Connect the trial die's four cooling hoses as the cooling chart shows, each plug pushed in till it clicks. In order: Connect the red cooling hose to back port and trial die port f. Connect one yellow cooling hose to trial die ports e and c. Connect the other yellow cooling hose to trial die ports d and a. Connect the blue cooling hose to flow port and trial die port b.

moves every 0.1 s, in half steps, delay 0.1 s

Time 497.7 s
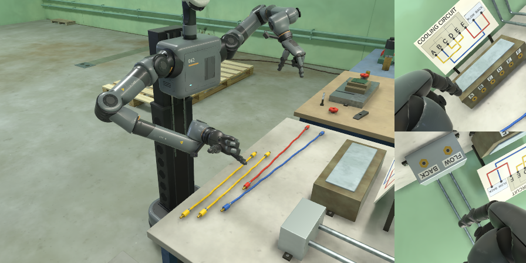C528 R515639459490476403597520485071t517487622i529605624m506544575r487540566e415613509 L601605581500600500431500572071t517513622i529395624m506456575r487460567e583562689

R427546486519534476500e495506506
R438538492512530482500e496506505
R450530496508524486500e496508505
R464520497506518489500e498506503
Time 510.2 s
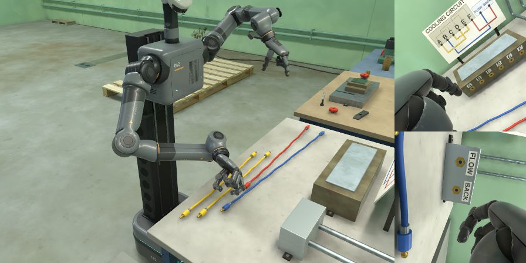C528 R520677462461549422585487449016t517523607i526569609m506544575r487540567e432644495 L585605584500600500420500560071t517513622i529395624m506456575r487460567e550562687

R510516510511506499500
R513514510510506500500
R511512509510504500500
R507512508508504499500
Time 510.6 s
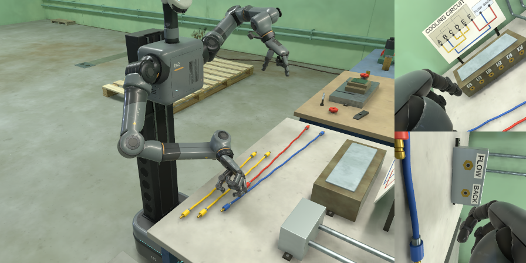C528 R522681464458555428583491444016t517523607i526569609m506544575r487540567e435646497 L585605584500600500420500560071t517513622i529395624m506456575r487460567e550562687

R505510507506504499500
R505506504503502500500
hold
hold
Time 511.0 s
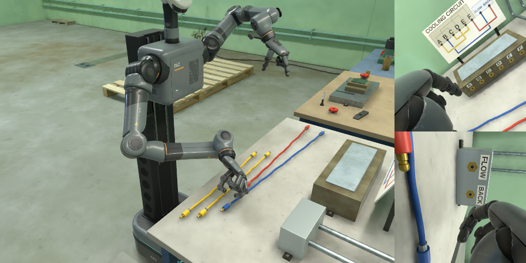C528 R523682465457557430582492443016t517523607i526569609m506544575r487540567e437647498 L585605584500600500420500560071t517513622i529395624m506456575r487460567e550562687

hold
R497512498
R494524498
R492536497503502500500
R494542495
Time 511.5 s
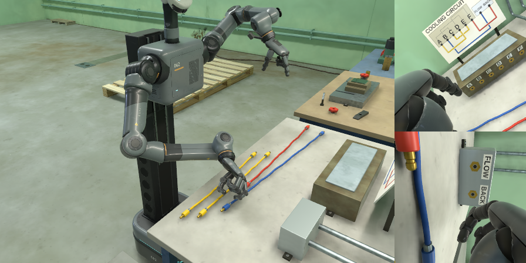C528 R522686464456557431581492442016t517523607i526569609m506544575r487540567e436648499 L585605584500600500420500560071t517513622i529395624m506456575r487460567e550562687

R497540498
R500534500t500502500i500498500e504502501
R500526500t500505500i500495500
R498518499
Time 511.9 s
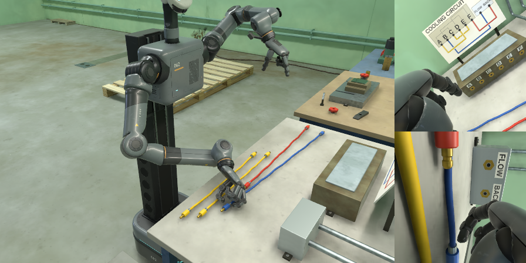C528 R522694464456558431581493442015t517524607i526568609m506544575r487540567e437649499 L585605584500600500420500560071t517513622i529395624m506456575r487460567e550563687

R500510500i500495500
R500506500500500500500t500502500i500496500
Ri500496500
Rt500502500i500496500
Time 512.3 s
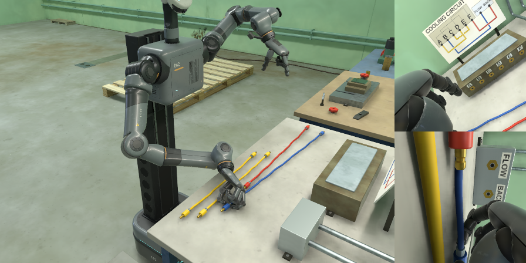C528 R522696464456558431581492442008t517529607i525563608m506544575r487540567e437649500 L585605585500600500420500560071t517513622i529395624m506456575r487460567e550562687

Rt500503500i500496500
Rt500503500i500496500
Rt500503500i500496500
Rt501502499i500497499
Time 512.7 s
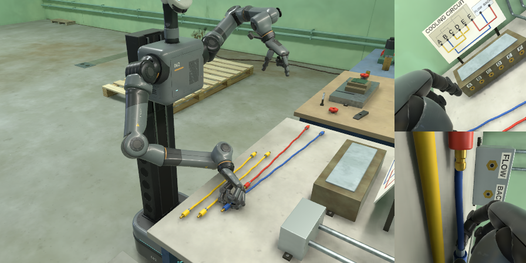C528 R522696464456558431581492442005t517530608i525560609m506544575r487540567e437649500 L585605585500600500420500560071t517513622i529395624m506456575r487460567e550562687

Rt501511494i499490494m500500497r500500497
Rt503519490i499483489
Rt503521488i498481487m500500497r500500497
R497502495t505522489i498479487m500500497r500500497
